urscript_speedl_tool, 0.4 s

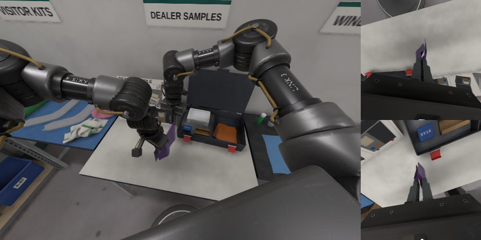R -35 471 408, -4 100 -9, 92 0 -39, 9. L -96 471 265, 6 99 9, -82 0 57, 3. Base. Head -17 48. Camera 665, 0 75 67, 100 0 0

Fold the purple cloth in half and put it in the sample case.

speedl(in_tool([0.001, 0.001, 0.000, 0.00, 0.00, 0.00]), a=5) # right
rq_move(245) # right
speedl(in_tool([-0.001, -0.001, 0.000, 0.00, 0.00, 0.00]), a=5) # left
rq_move(245) # left
set_base([0.054, -0.006, -0.557])
set_head([0.00, 0.00])
